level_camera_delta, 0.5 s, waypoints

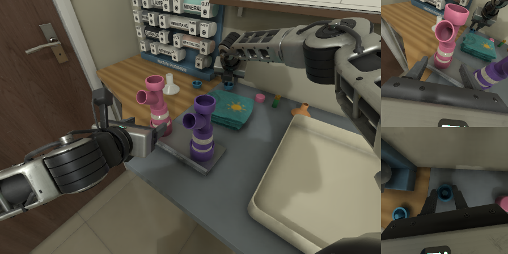R 161 358 664, 18 83 53, 94 0 -33, 36. L -109 295 325, 21 44 87, 97 1 -24, 76. Base. Head -21 43. Camera 394, 0 68 73, 100 0 0

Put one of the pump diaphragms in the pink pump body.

R498495496500500500464 B500500500
